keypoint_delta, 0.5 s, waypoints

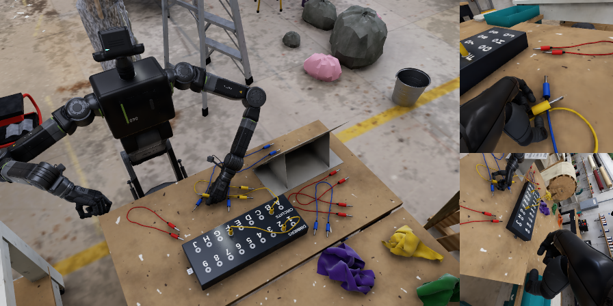R -483 1031 578, 10 91 -41, 97 0 23, 17, tips 17 25 106, 17 69 107, 6 43 74, -10 40 66, -21 39 60. L -141 1365 858, -49 87 8, 16 0 99, 16, tips 17 -25 107, 17 -69 108, 6 -44 74, -10 -40 66, -21 -39 60. Base. Camera 1365, -2 77 64, 100 3 0

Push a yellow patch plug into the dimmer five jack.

R500500500496500499505500501i500500500m500500500r500500500l499500499 L500500500499500491502500509t500495500i501509500m500500500r500500500l500500500 B500500500
